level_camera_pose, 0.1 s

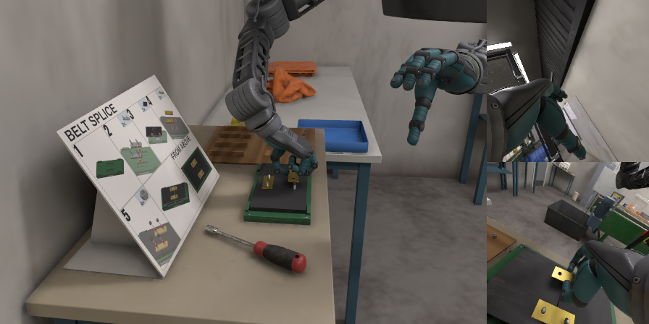R 108 442 938, 0 99 13, 99 3 -16, 10, tips 17 29 107, 18 63 109, 7 45 63, -10 43 55. L 224 179 588, -54 57 -61, 38 82 42, 96, tips 15 12 123, 21 -106 124, 4 -106 125, -13 -107 122. Base. Camera 479, -1 39 92, 100 2 0
R527610484500599513599503484010t500500500i500500500m500500500r500500500 L556545397446557439538582542096t500500500i500500500m500500500r500500500 B500500500

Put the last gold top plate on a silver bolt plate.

R528610484501599513598501482000t500509495i501489495m500500501
